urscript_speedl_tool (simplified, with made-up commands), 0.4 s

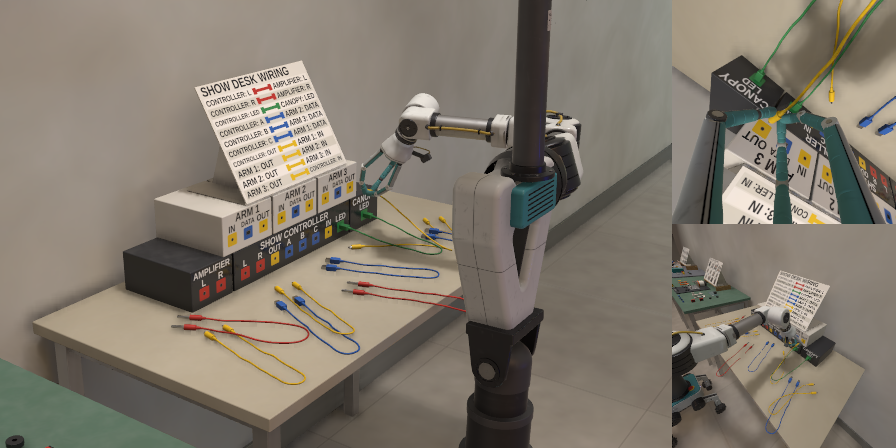R 95 804 2393, -42 85 33, -47 11 -87, 7, tips 0 -19 197, -3 1 197, -9 0 200. Base. Camera 940, 0 35 94, 100 -1 0

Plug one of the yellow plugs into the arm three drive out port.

speedl(in_tool([-0.039, -0.005, 0.026, -0.06, 0.01, -0.11]), a=5)
rq_move(221)
set_thumb([0.000, 0.000, 0.000])
set_index([0.000, 0.000, 0.000])
set_middle([0.000, 0.000, 0.000])
set_base([0.000, 0.000, 0.000])
